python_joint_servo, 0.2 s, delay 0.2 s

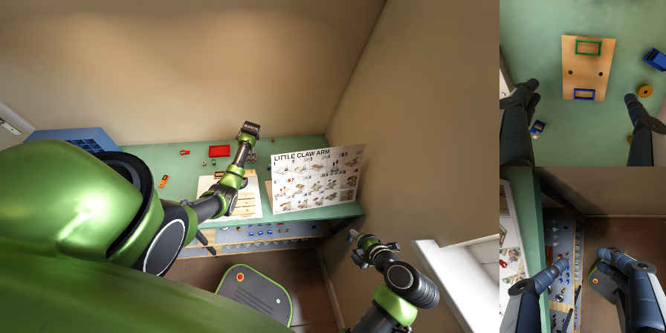R joints 17 -20 143 35 -83 129, 400 -244 903, 26 -1 -97, -75 -63 -19, 41, tips 0 -30 145, 12 28 147, -12 29 147. L joints 9 30 76 -11 -67 -163, 700 337 846, 1 0 -100, 90 43 1, 126, tips 0 72 146, 12 -71 147, -12 -71 147. Torso joints 579. Base. Camera 102 31 1577, 54 29 -79, 46 -89 0
right.servo_j([0.294, -0.353, 2.489, 0.618, -1.443, 2.249])
right.gripper.move(0.041)
right.move_thumb(0.000, -0.030, 0.145)
right.move_index(0.012, 0.028, 0.147)
right.move_middle(-0.012, 0.029, 0.147)
left.servo_j([0.159, 0.517, 1.330, -0.193, -1.165, -2.839])
left.gripper.move(0.126)
left.move_thumb(0.000, 0.072, 0.146)
left.move_index(0.012, -0.071, 0.147)
left.move_middle(-0.012, -0.071, 0.147)
torso.move(0.579)
base.move(0.000, 0.000, 0.000)

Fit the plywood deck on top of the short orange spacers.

right.servo_j([0.291, -0.351, 2.486, 0.616, -1.442, 2.251])
right.gripper.move(0.042)
right.move_thumb(0.000, -0.029, 0.145)
right.move_index(0.012, 0.029, 0.147)
left.servo_j([0.160, 0.519, 1.324, -0.192, -1.162, -2.838])
left.move_thumb(0.000, 0.072, 0.145)
base.move(-0.001, 0.001, 0.001)
